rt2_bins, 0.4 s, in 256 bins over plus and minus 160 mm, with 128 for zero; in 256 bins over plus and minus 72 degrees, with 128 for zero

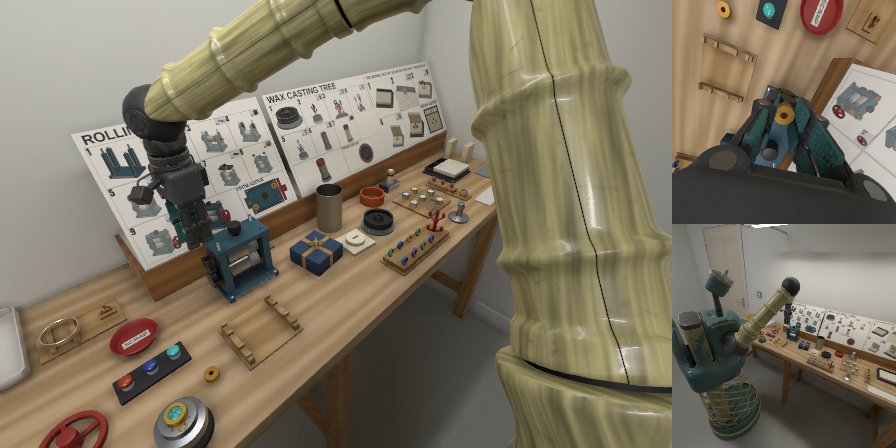R 696 -3 193, 0 0 -100, 91 41 0, 22. Base. Head -26 35. Camera 129 -39 568, 73 -35 -58, -44 -90 0

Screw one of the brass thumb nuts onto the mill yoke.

0 127 121 129 128 128 157 223 128 128 128 128 128
